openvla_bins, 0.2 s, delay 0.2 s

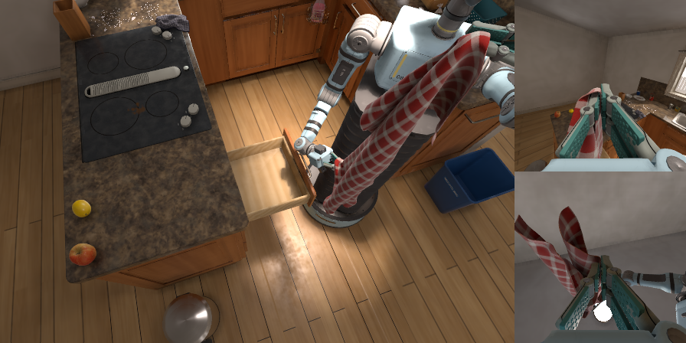R 312 -8 1014, 52 43 -74, 81 -52 26, 2. L 323 -194 418, -95 -28 14, 31 -91 29, 2. Camera 1970, 0 -44 -90

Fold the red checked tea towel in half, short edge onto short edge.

131 131 129 114 138 125 0 128 128 128 128 128 128 0
